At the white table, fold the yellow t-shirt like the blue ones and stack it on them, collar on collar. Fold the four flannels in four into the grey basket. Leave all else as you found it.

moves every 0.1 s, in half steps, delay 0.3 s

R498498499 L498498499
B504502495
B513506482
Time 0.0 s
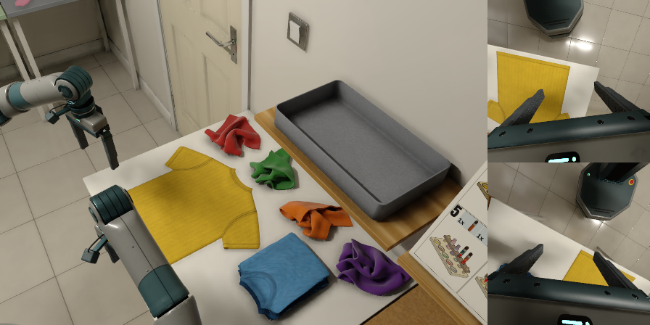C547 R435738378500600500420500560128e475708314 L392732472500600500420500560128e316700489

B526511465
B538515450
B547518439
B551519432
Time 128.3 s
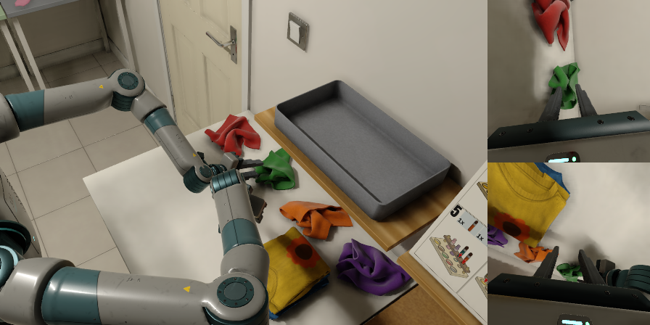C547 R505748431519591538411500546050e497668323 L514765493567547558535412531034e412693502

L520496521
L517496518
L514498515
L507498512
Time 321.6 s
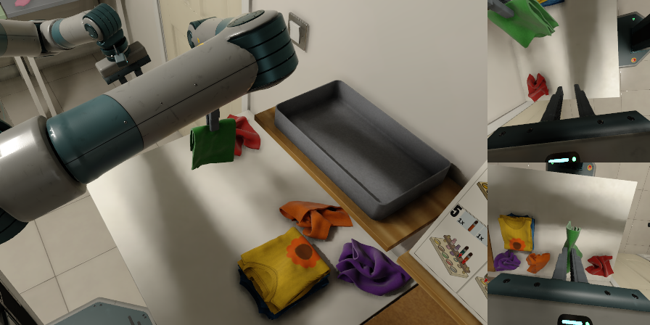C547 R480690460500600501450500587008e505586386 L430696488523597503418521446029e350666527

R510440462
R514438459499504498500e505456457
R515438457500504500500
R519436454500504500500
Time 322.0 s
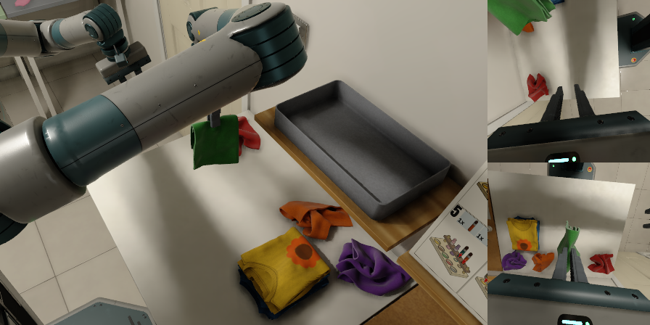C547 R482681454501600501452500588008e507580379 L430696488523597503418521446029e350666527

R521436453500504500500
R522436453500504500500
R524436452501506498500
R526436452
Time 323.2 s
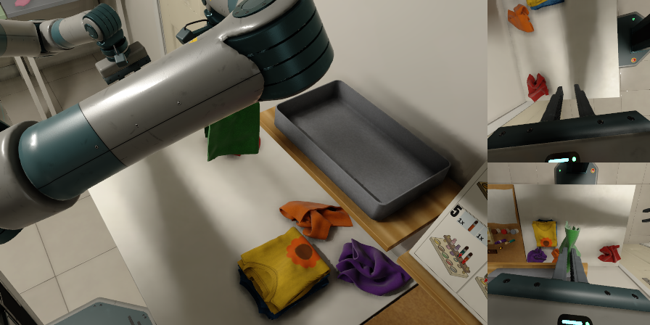C547 R497648430504600502461500592008e508562348 L430696488523597503418521446029e350666528

R589432447502520493500
R596436449502520493500
R598440455500520494500e495490458
R597450459500520492500
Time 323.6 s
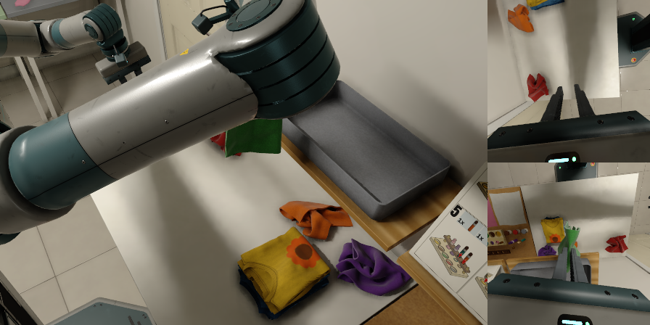C547 R510637421508600503471500596008e507559336 L430696488523597503418521446029e350666528

R590460465502520491500
R581472472506522490500
R575482478508522492500
R568492484514524490500
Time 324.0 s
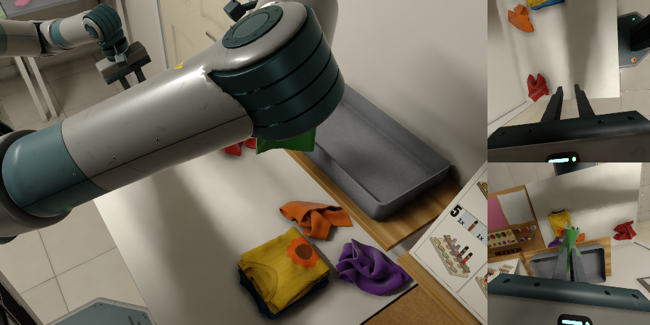C547 R526629415511599502482500598008e507557329 L430696488523597503418521446029e350666528

R563498487518526491500
R561500490520528488500e502512470
R559502495522528490500e503512472
R557502497522528490500 L498498499
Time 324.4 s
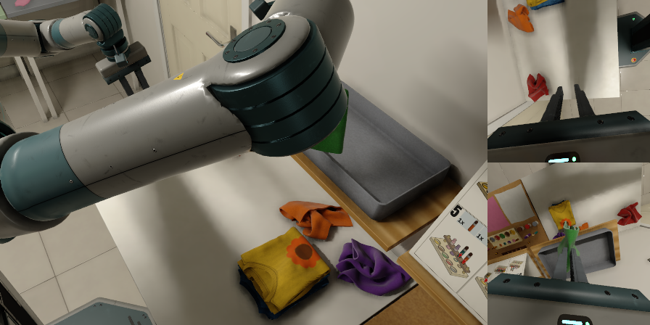C547 R537628412516598507493494600008e507559324 L430696488523597503418521446029e350666527

R555504498522528490500
R553506498520528490500
R553506498520528488500
R550506501522528490500
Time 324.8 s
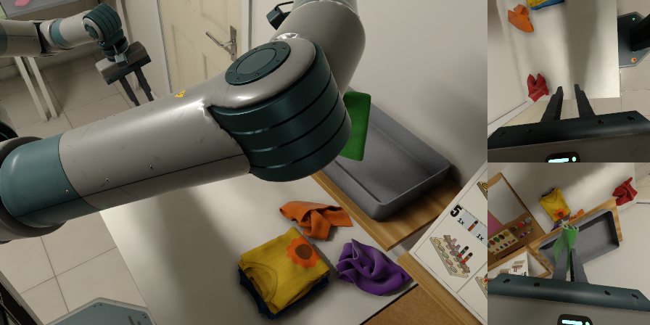C547 R547629412523596515509483598008e508561319 L430696488523597503418521446029e350666528

R548506502522528490500
R546506502522526490500
R544506503520526490500
R542508503520526490500
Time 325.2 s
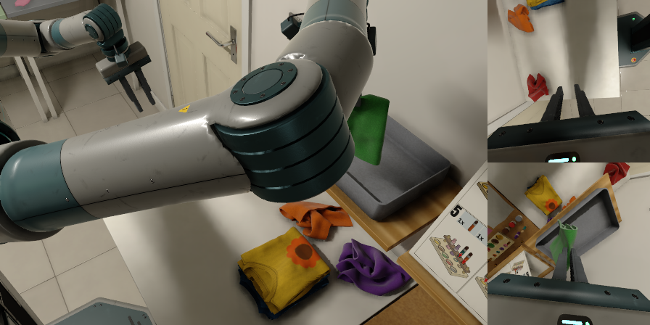C547 R557630412532592522524469592008e508564316 L430696488523597503418521446029e350666527

R538508504520526490500e503510497
R537508507521524492500
R535506507523522492500
R533508506523520494500
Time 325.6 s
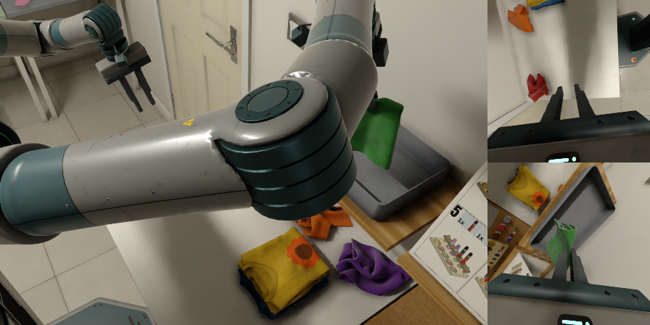C547 R563632412539588527534459585008e509566314 L430696488523597503418521446029e350666528

R533510506523518494500
R530512504523518494500
R530514504521518494500
R526516505521518494500
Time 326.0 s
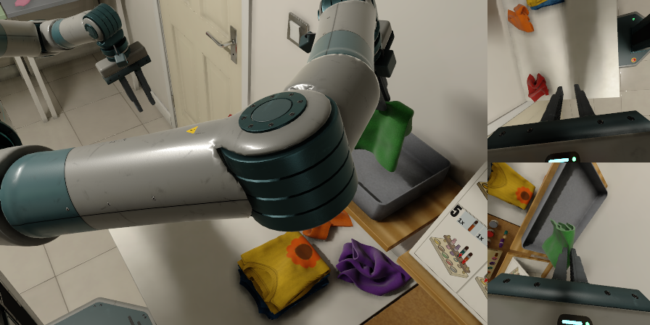C547 R569633414546583532542448574008e510569312 L430696488523597503418521446029e350666528

R527514507519516495500
R524516506520516497500
R524514506519516495500
R522514504519516495500
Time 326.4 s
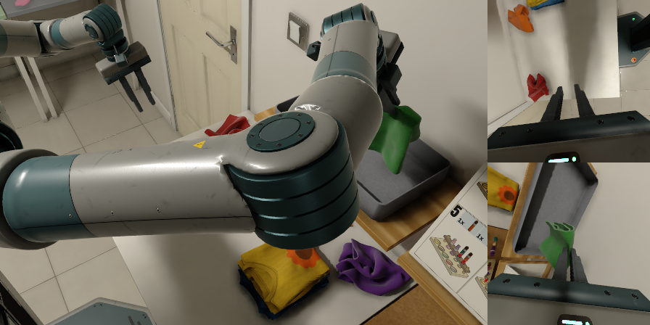C547 R575637415553577537548438562008e511573310 L430696488523597503418521446029e350666528

R518514506517514495500
R518514504517514495500e507518504
R516514504515512496500
R514514505515512496500
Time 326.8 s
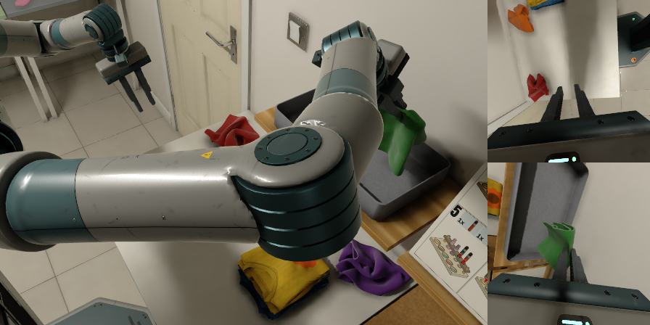C547 R579639416558572540551431550007e512577310 L430696488523597503418521446029e350666528

R512512507515512496500
R512510505515512496500
R512510505514510496500
R507506502
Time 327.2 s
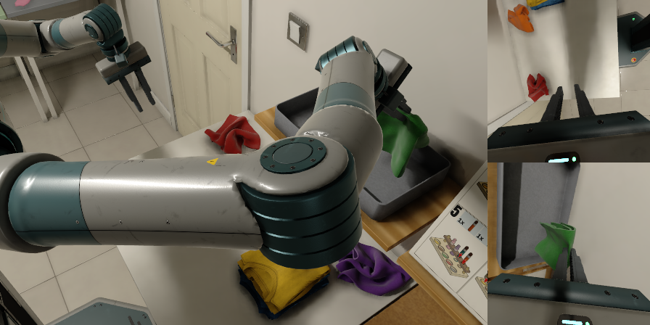C547 R582642417561567541553426542007e513579310 L430696488523597503418521446029e350666528

hold
R498500499502502499500
R498498499
hold
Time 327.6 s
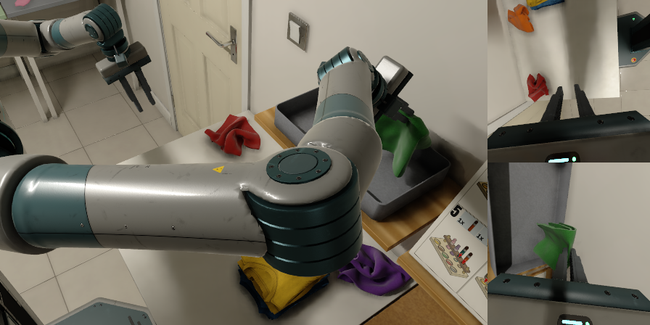C547 R584644418564564542554423535007e514582310 L430696488523597503418521446029e350666528

hold
hold
hold
R496496501
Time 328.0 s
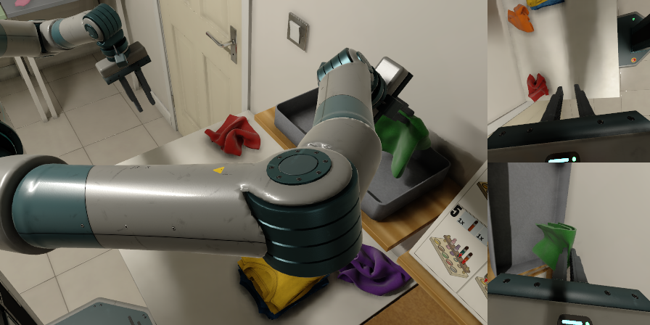C547 R584644418564564542554423535007e514582310 L430696488523597503418521446029e350666528

hold
hold
hold
hold
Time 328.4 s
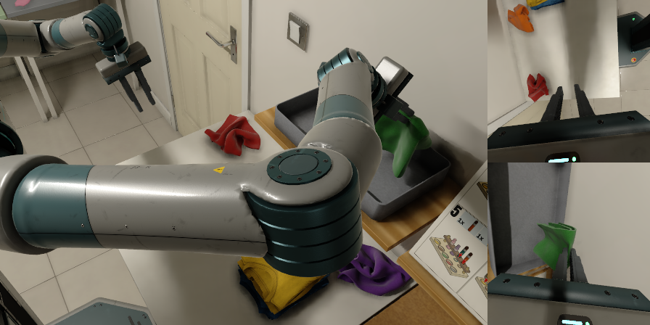C547 R584644418564564542554423535007e514582310 L430696488523597503418521446029e350666528

hold
hold
hold
hold
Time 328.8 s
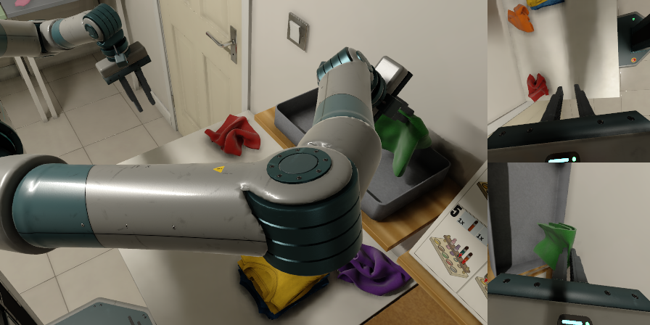C547 R583644418564564542554423535007e514582310 L430696488523597503418521446029e350666528

hold
hold
hold
hold
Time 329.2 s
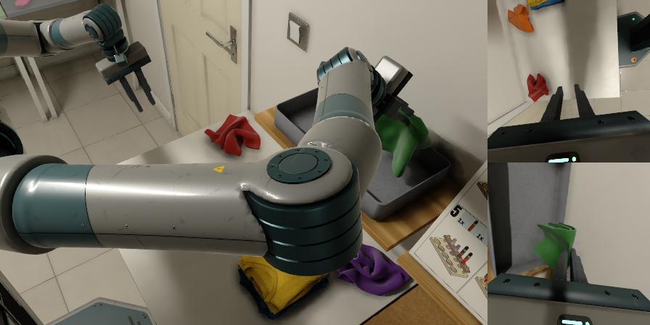C547 R583644418564564542554423535007e514582310 L430696488523597503418521446029e350666528

hold
hold
hold
R505498503
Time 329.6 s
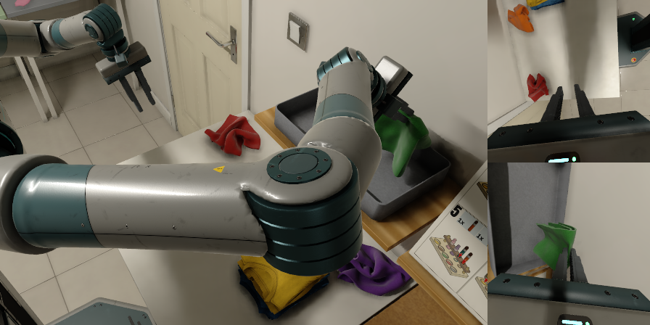C547 R583644418564564542554423535007e514582310 L430696488523597503418521446029e350666528

R511498510
R518498514501500498500
R521500517
R525500516
R525502516503502497500
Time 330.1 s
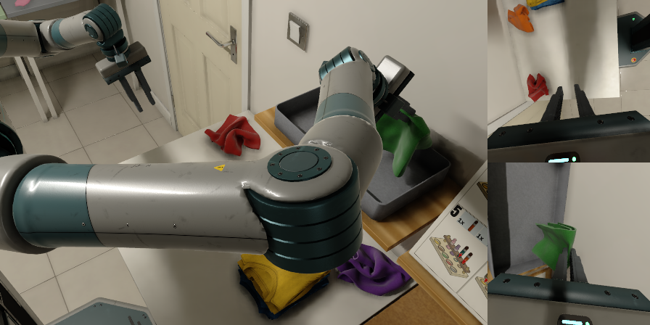C547 R585644419564564542554423535007e514582312 L430696488523597503418521446029e350666528

R526504518
R526506518503500495500e508508531
R527510517503500495500
R527518517
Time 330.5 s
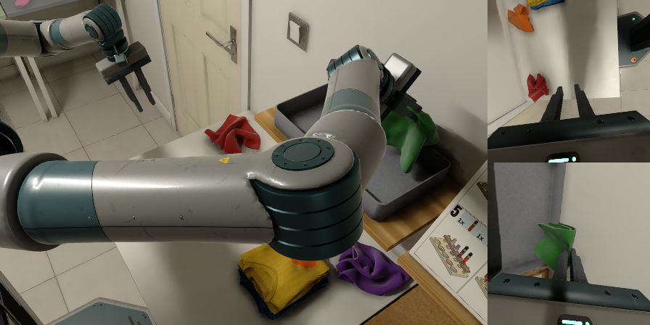C547 R590645423565563542553422534007e516584315 L430696488523597503418521446029e350666528

R523526517503500497500
R515530510
R498528499500500500500
R480524487499500502500
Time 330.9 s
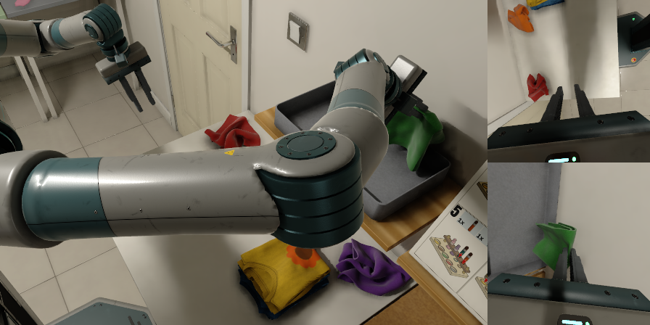C547 R595648426566561543551421533007e517586320 L430696488523597503418521446029e350666527

R465516476497500505500
R459510472496500507500
R457504472496500507500
R458504474494500508500e494486487
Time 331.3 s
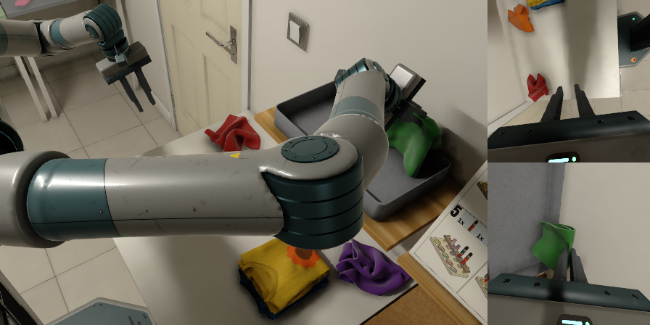C547 R592652424565563543553422534007e517588319 L430696488523597503418521446029e350666527

R460506475494500510500e494482491
R462510475493500512500e495482495
R465512476493500512500e497490497
R465514478491500513500
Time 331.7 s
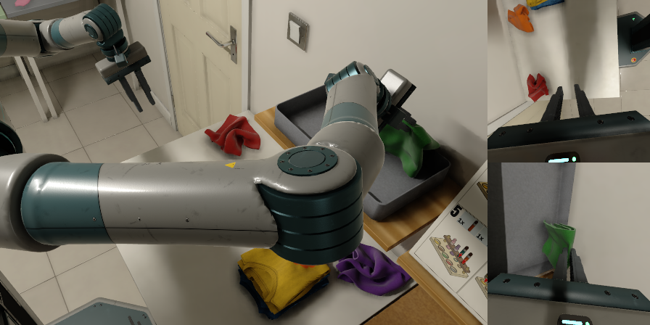C547 R587653420563566541556425536007e516586315 L430696488523597503418521446029e350666527

R468514482493500512500
R473514483492500510500
R475514484494502510500
R477514485494500508500
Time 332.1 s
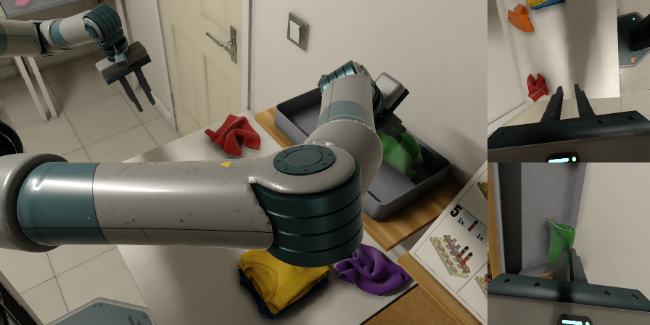C547 R581656417558572538561431539007e515584313 L430696488523597503418521446029e350666528

R485508490496500507500
hold
hold
hold
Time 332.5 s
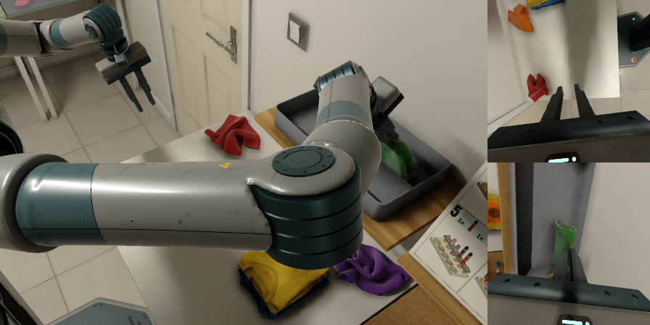C547 R578658415554576536564435541007e515584312 L430696488523597503418521446029e350666527

hold
R495506497498500501500
R493514496497500503500
R490522494495500505500
R490526494494500508500
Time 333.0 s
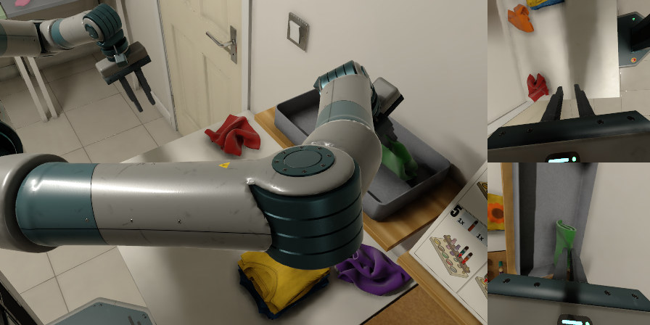C547 R578659414554577535564436542007e515584312 L430696488523597503418521446029e350666527

R488530493494500510500
R485536492492500510500
R480538489491500513500
R478540487490500515500e504502524
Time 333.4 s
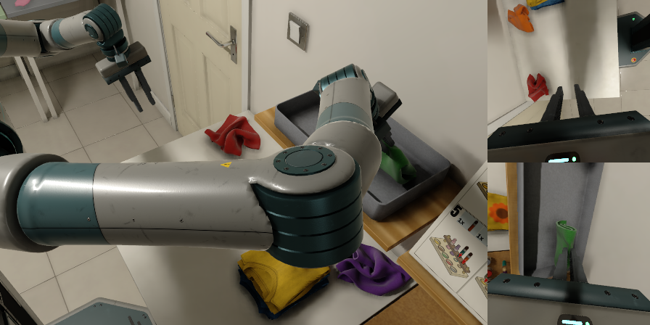C547 R577663414551580533567440543007e516585314 L430696488523597503418521446029e350666527

R477538485488500518500
R477536485488500518500
R477532483488500518500
R475532484488500518500
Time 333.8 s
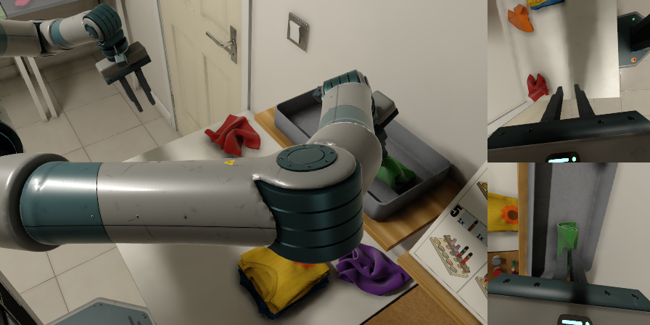C547 R574670412544585529571447547007e516586316 L430696488523597503418521446029e350666528

R477526485488502518500
R475524486488502518500
R478522487490500517500
R480520487490500515500
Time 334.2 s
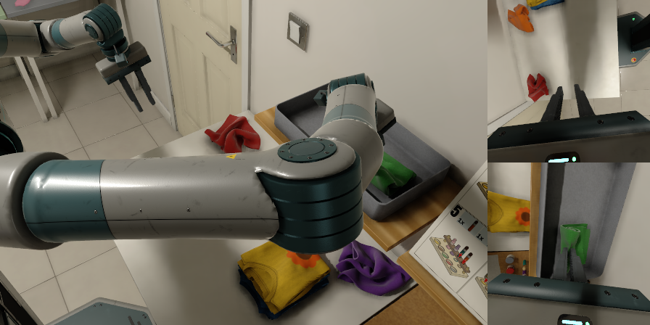C547 R570676409534591522577459550007e517587319 L430696488523597503418521446029e350666528

R483518490493500512500
R485512492492500510500
R490508494
hold
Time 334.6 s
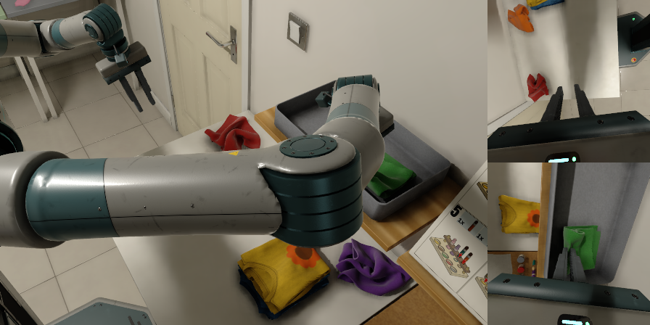C547 R567679408527595517580468551007e517588321 L430696488523597503418521446029e350666528

hold
R497500497
hold
hold
hold
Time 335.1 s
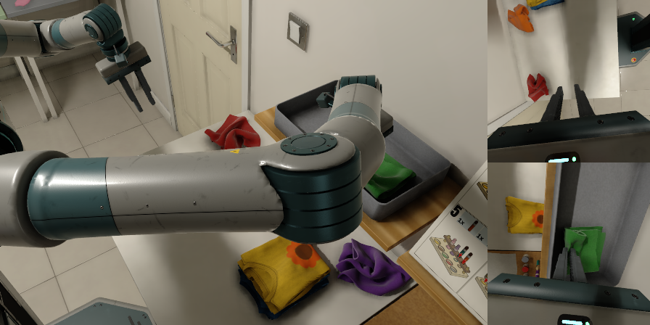C547 R566680407525596516580471552007e518588322 L430696488523597503418521446029e350666528

R505500503500500500500
R510500508501500498500
R517500510503500497500
R518502512503500495500
R517500510503500495500
R515498508505500495500
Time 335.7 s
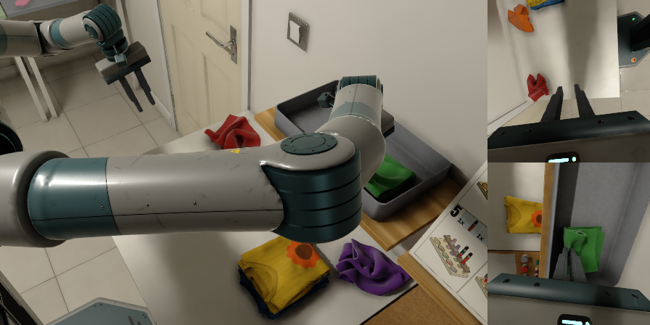C547 R568681408526595517580469552007e518589323 L430696488523597503418521446029e350666528

R510494506506498492500
R505490503508496490500
R502484501509492487500
R502478499509492487500e496492478
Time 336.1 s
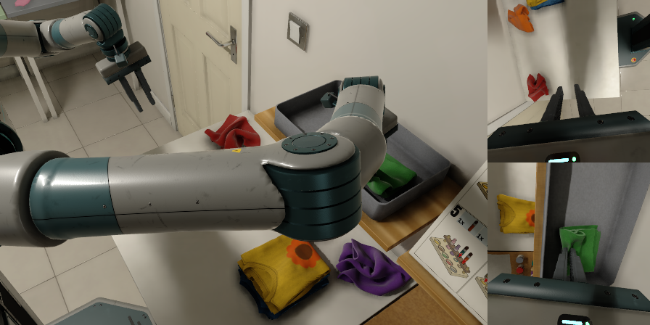C547 R571680410529594519578465551007e518590323 L430696488523597503418521446029e350666528

R500476500509490487500e496494476
R498476499511490487500e495492474
R495476497511490487500e494496469
R493474496511490487500e493498467
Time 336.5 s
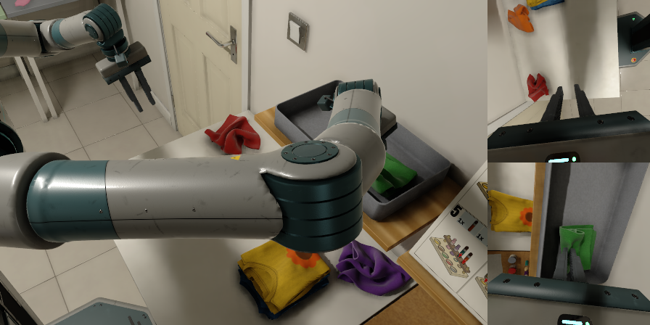C547 R572678410534591524574458553007e517588319 L430696488523597503418521446029e350666528

R490476494510490489500
R488480493508490490500
R488484493508490492500
R486490493505490495500
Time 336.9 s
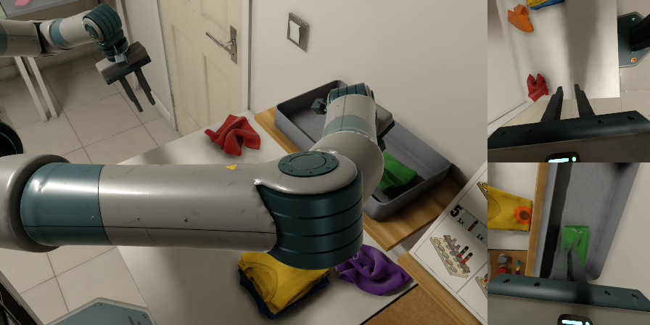C547 R571674410539587531567450554007e516588313 L430696488523597503418521446029e350666528

R486496493502492499500
R486502493497494503500
R488506493495496505500
R488506493493498506500
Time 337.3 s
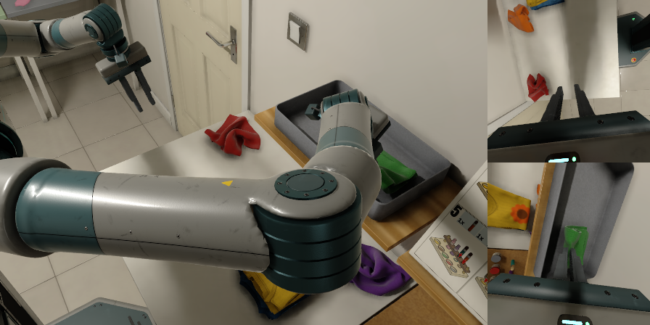C547 R569672409540584536563446556007e515588308 L430696488523597503418521446029e350666528

R490504494
hold
hold
hold
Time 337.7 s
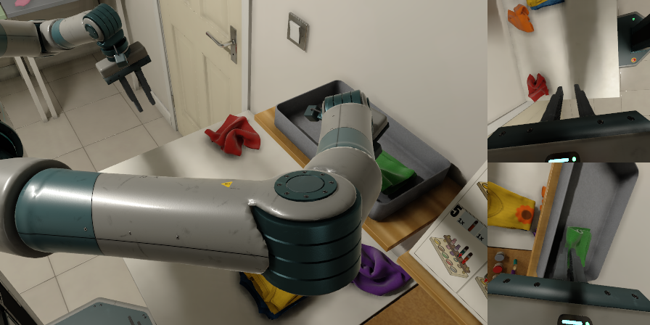C547 R568674408537587534564450559007e515588308 L430696488523597503418521446029e350666528

hold
R498494501501500498500
R500490500505500495500
R501486502508500492500
R502484501510500489500e499518482
R502484501511502487500e499522482
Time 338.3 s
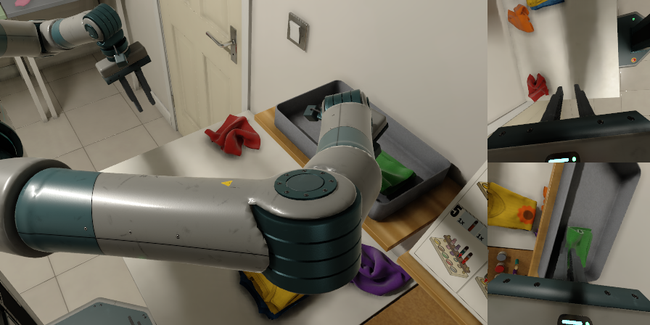C547 R567673408538586535563449558007e515588308 L430696488523597503418521446029e350666528

R502482501511502487500e499526480
R505480503512502484500e499526480
R505480505514502484500e498526478
R508480506516502483500e497520480
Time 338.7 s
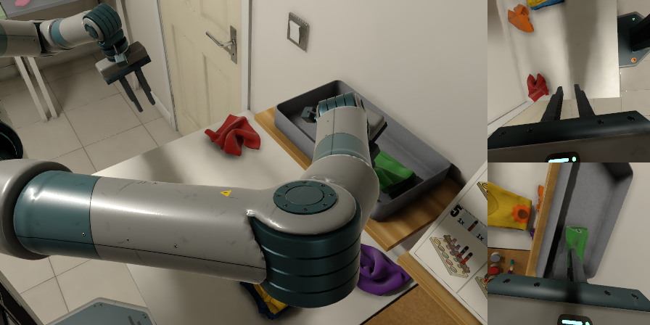C547 R568671408543581539560442555007e514591304 L430696488523597503418521446029e350666528

R506480507516502483500e497520482
R506480507516502483500
R506478507516500481500
R508480506516500481500
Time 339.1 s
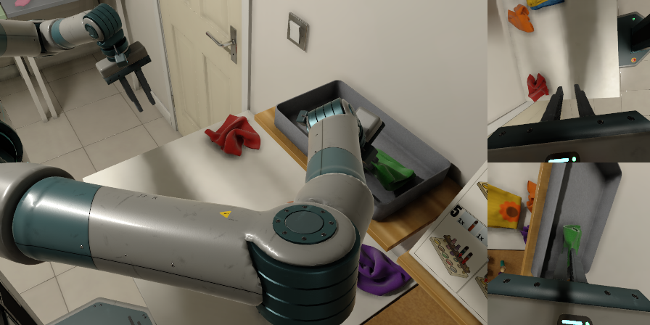C547 R570668409551574545555432549007e514594300 L430696488523597503418521446029e350666528

R508482506516500481500
R510482506516500483500
R508484506514500484500
R508484506513500486500
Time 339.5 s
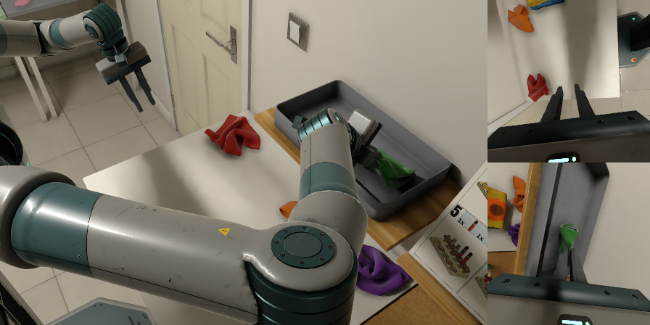C547 R571665410558564550548423543006e513598296 L430696488523597503418521446029e350666528

R505486505511500487500
R505488505511500489500
R503490505510500489500
R503492503
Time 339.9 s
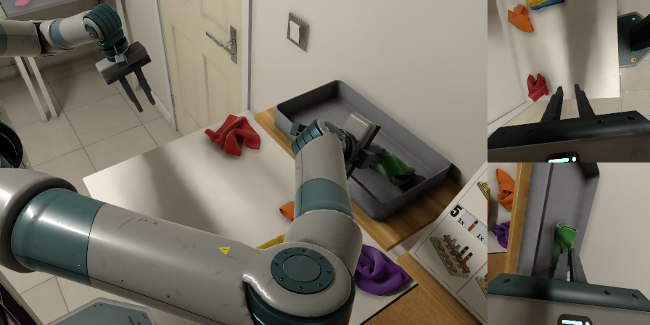C547 R573663411562556554542417537006e512603294 L430696488523597503418521446029e350666528

hold
hold
hold
R503498503500500500500
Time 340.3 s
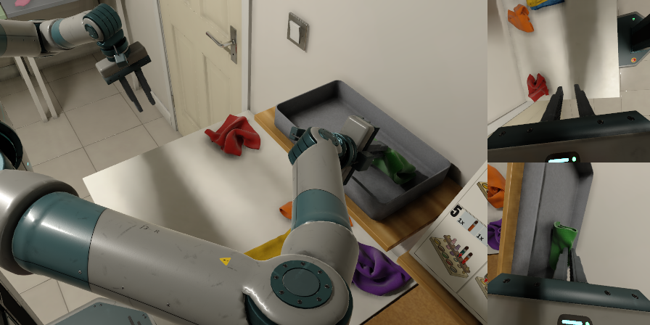C547 R574662412565551557538414533006e512605293 L430696488523597503418521446029e350666528

R508498506499500502500
R516498512497502505500
R521496515494502508500e512470538
R524496519494504508500
R527494517492504508500
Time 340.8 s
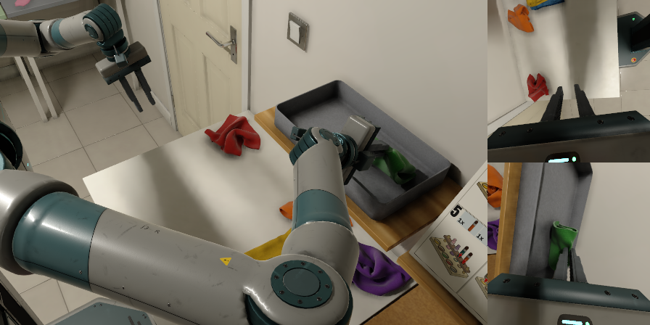C547 R575662413565551556539414534006e513605295 L430696488523597503418521446029e350666528

R526496518492504508500
R525496516494504508500
R521496515496502507500
R516496512495502505500
